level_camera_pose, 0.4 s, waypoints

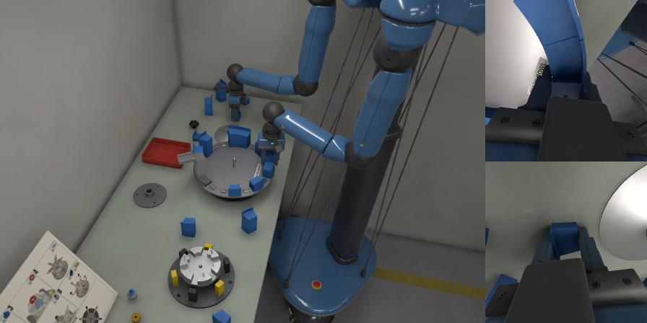R -13 1138 1545, 1 100 0, -12 0 -99, 37. L 119 1056 1148, 0 100 -1, 100 0 3, 39. Base. Camera 1159, 1 68 73, 100 -2 0
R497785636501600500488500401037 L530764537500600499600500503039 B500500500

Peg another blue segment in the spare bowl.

R497785636500600500488500401000 L529767537500600499600500503000
